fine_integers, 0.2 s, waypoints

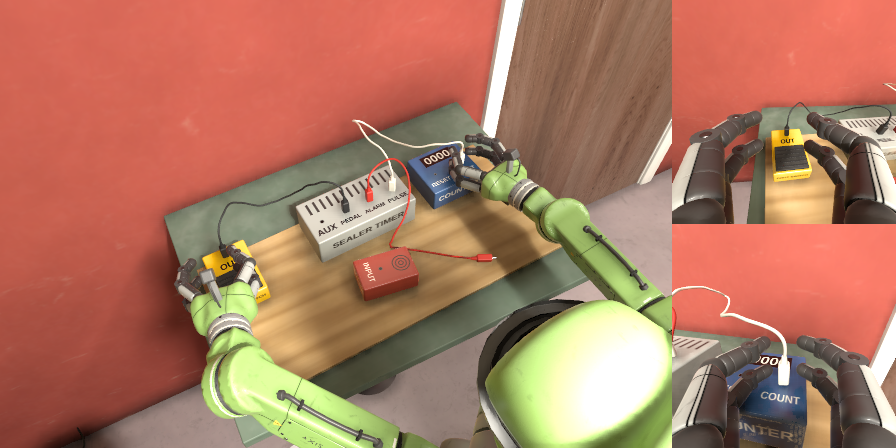R 651 -172 102, 99 15 -7, 15 -99 5, 28, tips 19 -22 147, 18 22 146, -18 22 146, -18 -22 146. L 572 376 210, 94 -13 -32, -14 -99 0, 49, tips 18 33 147, 18 -32 147, -18 -33 147, -18 32 147. Base. Camera 25 379 956, 56 -23 -80, -47 -88 -8
65118,-17238,10211,-22407,-2291,-20974,2801,1851,-2190,14661,1842,2211,14623,-1842,2240,14641,-1842,-2196,14632,57229,37615,21026,24798,-1712,17852,4924,1848,3275,14699,1842,-3249,14727,-1842,-3270,14693,-1842,3243,14705,0,0,0

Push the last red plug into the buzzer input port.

62979,-17535,10505,-22553,-2415,-20832,2783,1851,-2262,14653,1842,2242,14620,-1842,2250,14650,-1842,-2193,14617,57205,37617,21034,24798,-1713,17853,4962,1848,3294,14700,1842,-3279,14729,-1842,-3301,14696,-1842,3271,14706,13,1,1
